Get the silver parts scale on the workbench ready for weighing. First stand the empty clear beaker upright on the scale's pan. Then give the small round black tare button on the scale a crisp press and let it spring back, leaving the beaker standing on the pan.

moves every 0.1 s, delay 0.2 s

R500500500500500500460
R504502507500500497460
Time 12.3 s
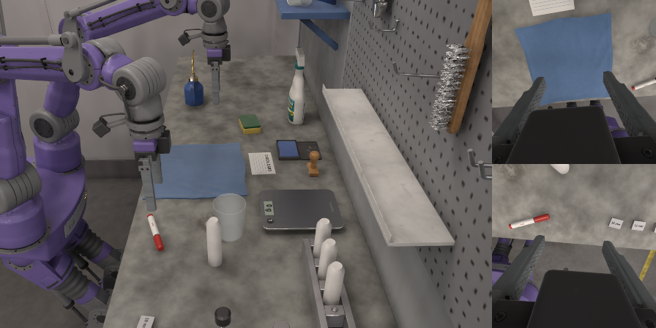C534 R455638426500600500504500400080e364586474 L480632531500600500504500400080e384594556

R510506518499501493460
R516509528498501490500
R520511536498502487471
R522512540499502485500
R523512541499502484500
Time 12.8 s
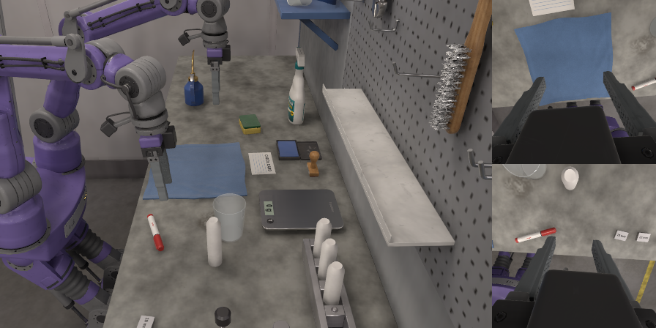C534 R460641435512599498502497400043e359585476 L480632531500600500504500400080e384594556

R523512540499502484500
R523512540498502485500
R523513540498502485500
R523515539499501484500
R523520534499501484500
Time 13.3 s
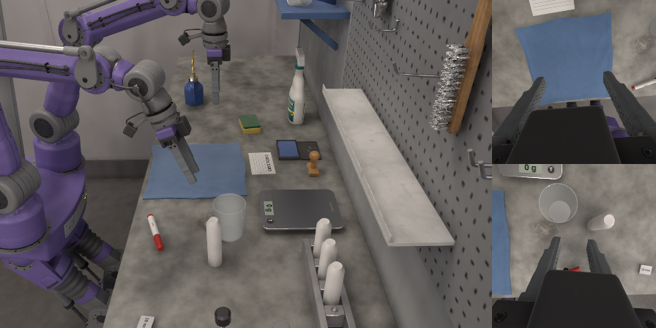C534 R473648458539592493497494400036e347584478 L480632531500600500504500400080e384594556

R523526528499502485500
R520528518499502487500
R514527508499501489500
R508519503499500493500
hold
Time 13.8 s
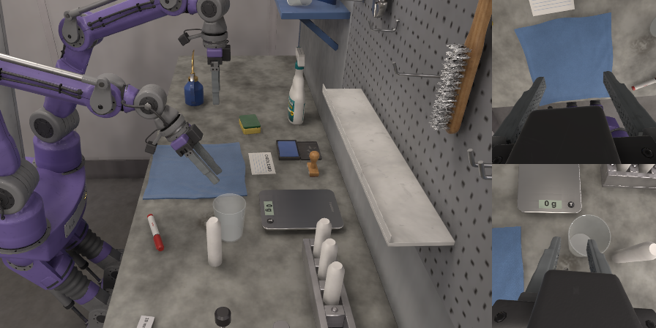C534 R485661472563577489492493401036e345584475 L480632531500600500504500400080e384594556

R500501500500500499500
hold
hold
R504504499
R511509498
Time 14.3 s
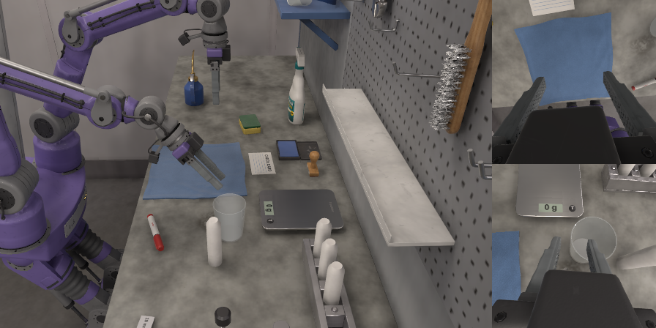C534 R486665473567574489492493401036e347584475 L480632531500600500504500400080e384594556

R516516498
R517522498
R513522499
R507518499
R503511500
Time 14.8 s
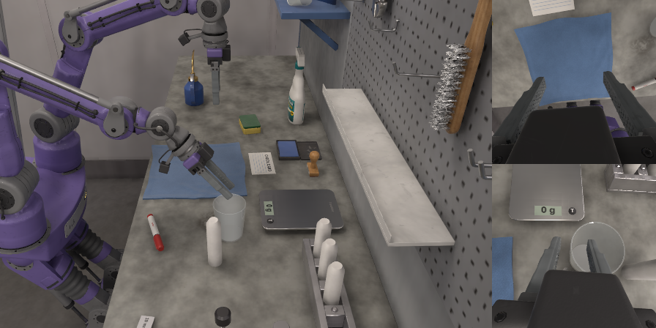C534 R493673472566574489492493401036e356584476 L480632531500600500504500400080e384594556

hold
hold
R499500500500500500464
hold
R500500500
hold
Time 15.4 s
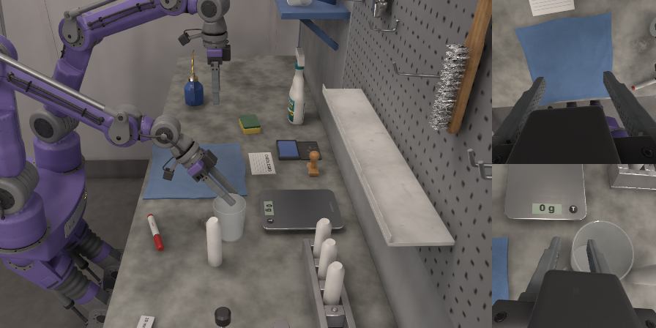C534 R494677472567574489492493401036e361585476 L480632531500600500504500400080e384594556

hold
hold
R500497500
R501488500
R502479501
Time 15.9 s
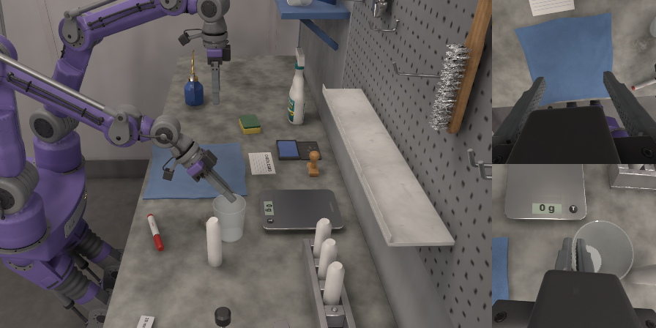C534 R494677472566574489492493401005e361585476 L480632531500600500504500400080e384594556

R506475502
R508477503
R506487503
R502496501
hold
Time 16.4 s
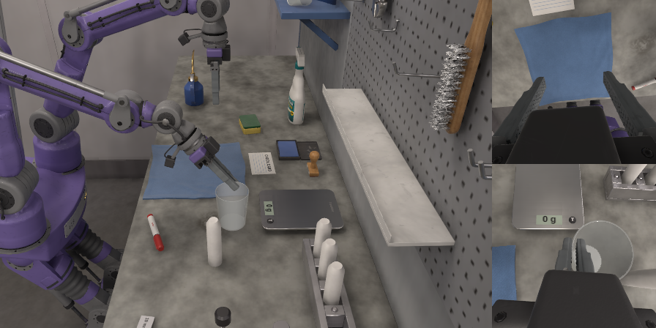C534 R496666473566574489492493401005e358585476 L480632531500600500504500400080e384594556

hold
R510500504
R522500509500498500500
R532501514500497501500
R537500516500497500500
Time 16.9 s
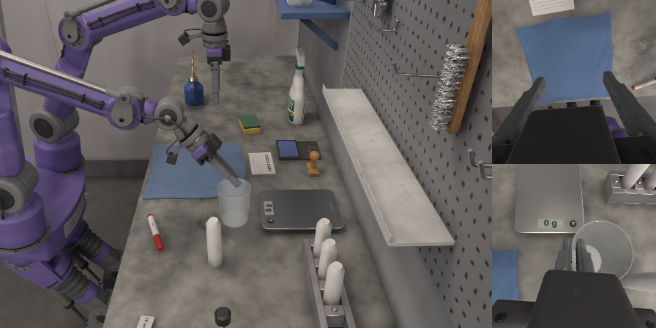C534 R498665474567574489492493401005e359585476 L480632531500600500504500400080e384594556

R541500518500496500500
R543500519500496500500
R544500519500496499500
R544500519500496499500
R543501519500496500500
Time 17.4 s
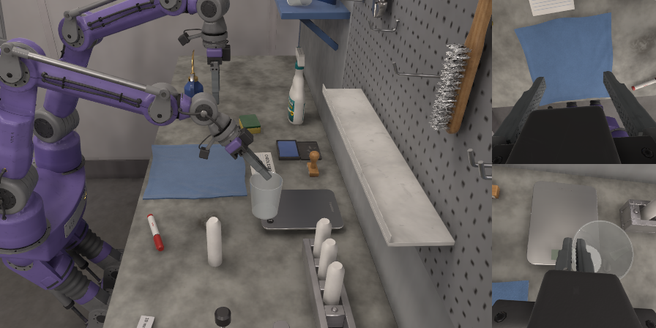C534 R519665483566575493498493400005e379590478 L480632531500600500504500400080e384594556

R539503517500496500500
R531508513
R522513509
R512513505
R505511502
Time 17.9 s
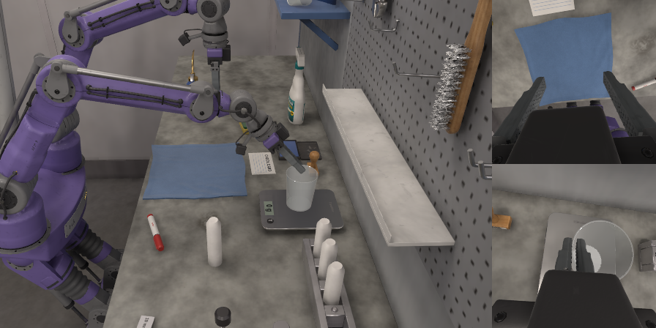C534 R542668493567575497505493400005e400602481 L480632531500600500504500400080e384594556

R501506501
R500502500
hold
hold
R500500500500500500525
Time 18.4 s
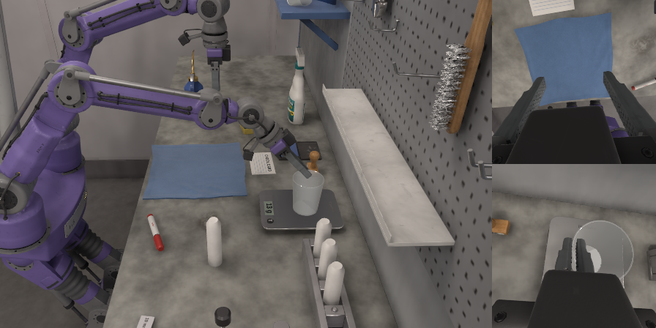C534 R544672494567574498505493400005e402603482 L480632531500600500504500400080e384594556

hold
hold
hold
hold
hold
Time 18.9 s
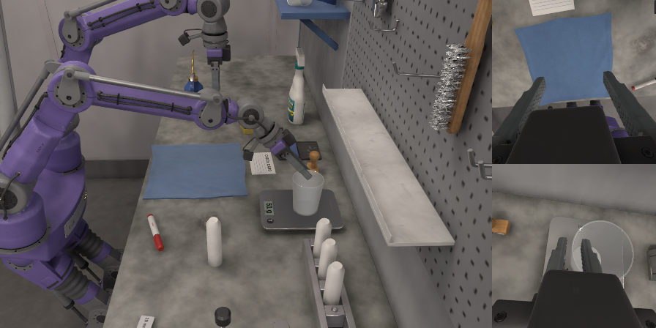C534 R544672494567574498505493400030e402603482 L480632531500600500504500400080e384594556

R497494499
R492482498
R485475493500500501500
R476474484501501503500
R471481474501502507470
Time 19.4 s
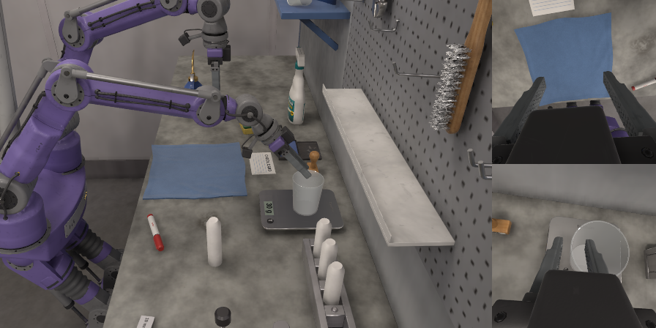C534 R542667493567574498505493400030e398600481 L480632531500600500504500400080e384594556

R470492466502502510500
R470503463502503512500
R471511463502503513500
R476521471503503513500
R484536483503503513500
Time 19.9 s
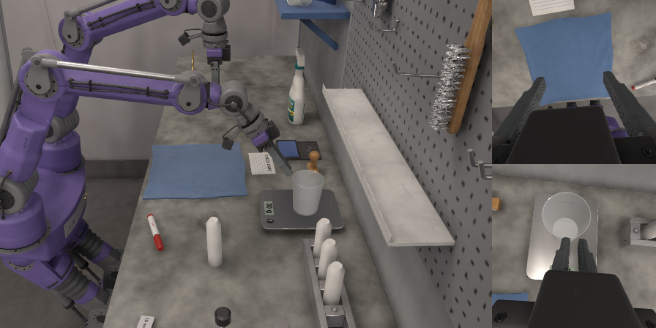C534 R528661479556583497502496400003e390595477 L480632531500600500504500400080e384594556

R492545492502503512500
R497546498501502509500
R498540500500501506500
R499530500
R500518500
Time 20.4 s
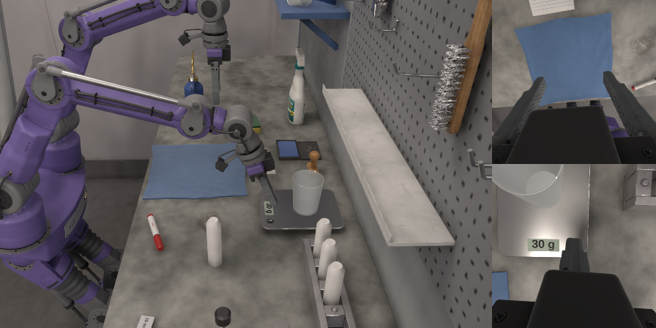C534 R520681470536593499497500400000e396599474 L480632531500600500504500400080e384594556

R500507500
hold
hold
R500501500
R500504500
R500505500
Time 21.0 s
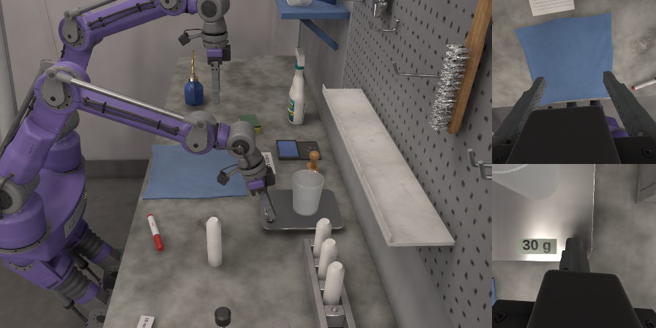C534 R520689470534594499497500400000e399601474 L480632531500600500504500400080e384594556

R500505500
R499505500
R499505500
R500505500
R500506500
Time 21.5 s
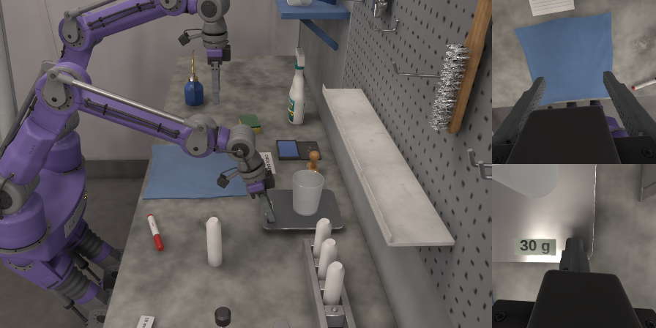C534 R519692470534594499497500400000e400601474 L480632531500600500504500400080e384594556

R500500500
hold
hold
hold
hold
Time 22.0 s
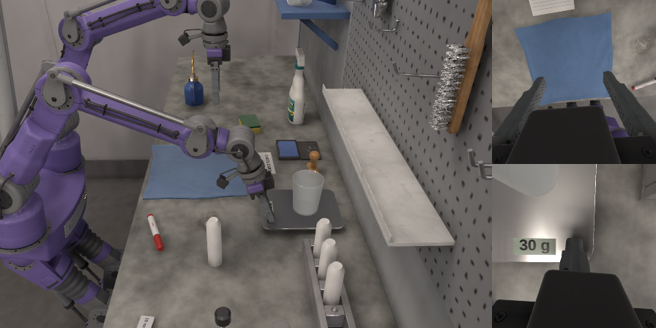C534 R519692470534594499497500400000e400601474 L480632531500600500504500400080e384594556

hold
R501489500
R499475500501500500540
R493463501501500500540
R485457501500500500540
R476459501500500500540
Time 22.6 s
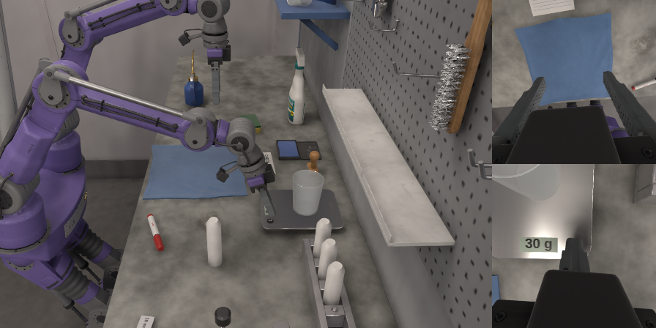C534 R519685470534594499497500400005e398600474 L480632531500600500504500400080e384594556

R470466501500500500540
R472477500500500500539
R479488500
R489495500
hold
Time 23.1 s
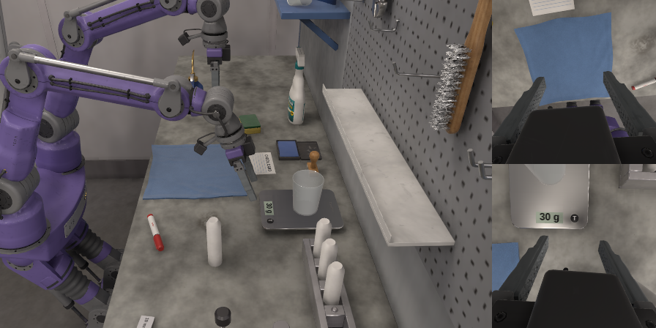C534 R505667470534594499497500400077e383591475 L480632531500600500504500400080e384594556

hold
hold
hold
hold
hold
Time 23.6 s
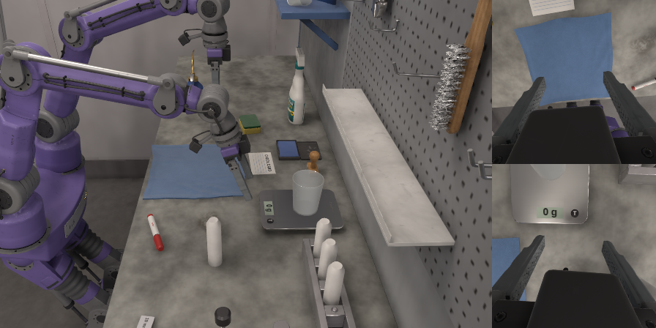C534 R504666470534594499497500400080e380590475 L480632531500600500504500400080e384594556

hold
hold
hold
hold
hold
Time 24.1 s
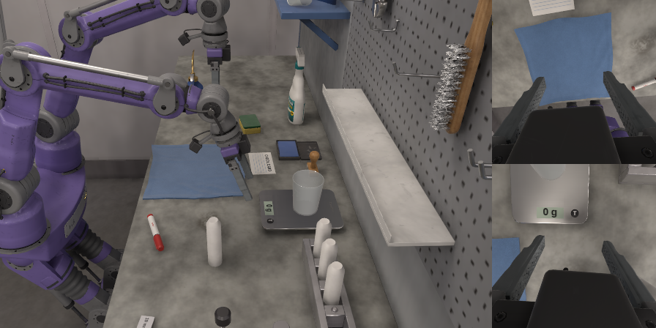C534 R504666470534594499497500400080e380590475 L480632531500600500504500400080e384594556

done
